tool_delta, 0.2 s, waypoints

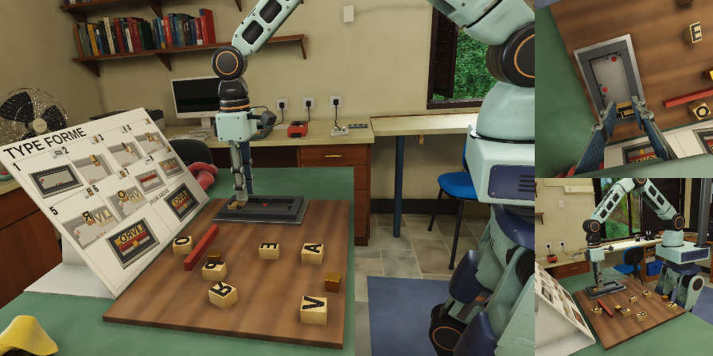R -78 284 761, 0 100 0, -25 0 -97, 33. Base. Camera 1241, -3 33 94, 100 9 0

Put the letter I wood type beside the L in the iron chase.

R499500512500500500491 B500500500
